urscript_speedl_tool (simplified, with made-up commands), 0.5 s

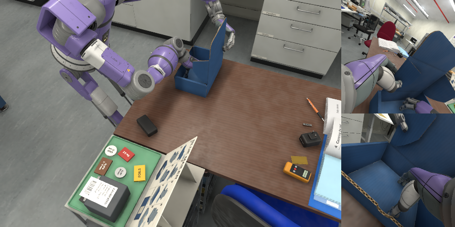R 84 1015 975, 2 100 0, 97 -2 -24, 86, tips 15 -3 125, 21 97 126, 3 98 125, -13 97 122. L 201 882 1040, -37 42 -83, -92 -1 40, 2, tips 14 -40 122, 20 -57 124, 4 -58 123, -12 -61 121. Base. Camera 1771, -3 80 60, 100 4 0

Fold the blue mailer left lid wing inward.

right: speedl(in_tool([0.000, 0.000, 0.000, 0.00, 0.00, 0.00]), a=5)
right: rq_move(71)
right: set_thumb([-0.004, 0.003, 0.000])
right: set_index([0.000, -0.006, 0.001])
right: set_middle([0.000, -0.002, -0.001])
right: set_ring([0.000, 0.000, 0.000])
left: speedl(in_tool([-0.015, 0.026, -0.050, 0.00, 0.00, 0.00]), a=5)
left: rq_move(235)
left: set_thumb([-0.002, 0.020, 0.003])
left: set_index([0.000, -0.020, 0.004])
left: set_middle([-0.001, -0.012, 0.002])
left: set_ring([0.000, -0.007, 0.000])
set_base([0.000, 0.000, 0.000])
